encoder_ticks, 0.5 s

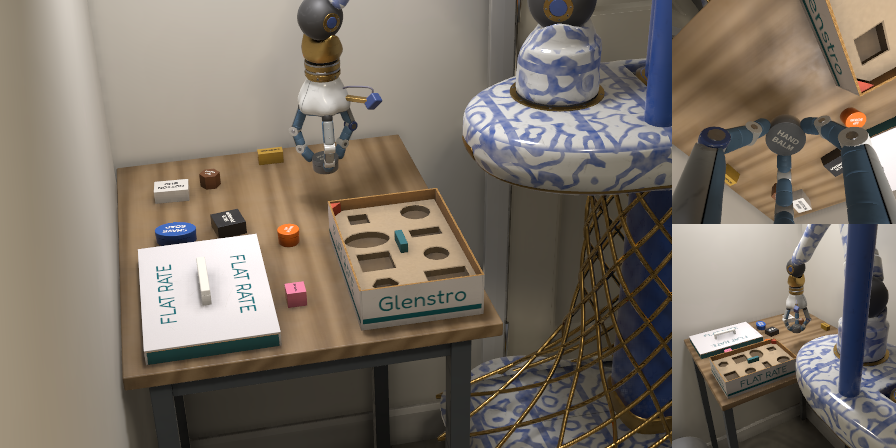R joints 27 35 27 119 -30 32 -6, 461 -29 103, 1 -1 -100, 89 46 1, 41, tips 0 -26 146, 25 15 146, -26 15 146. Torso joints 594. Base. Camera 716 1692 959, -13 -86 -50, -98 18 -5
2351,2451,2357,3398,1703,2414,1985,41,0,-26,146,25,15,146,-26,15,146,594,0,0,2048

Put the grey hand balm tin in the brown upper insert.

2172,2335,2365,3592,1719,2324,2181,26,0,-18,144,14,8,143,-16,10,143,594,0,0,2048
